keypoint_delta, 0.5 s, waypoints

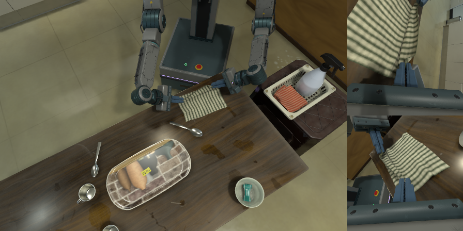R 4 877 503, 77 60 23, -8 44 -89, 1. L 171 886 589, -75 64 19, -45 -70 56, 2. Camera 1418, -3 90 43, 100 3 0

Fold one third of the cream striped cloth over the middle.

R507511484495504501495502510 L502505488498492510503500509
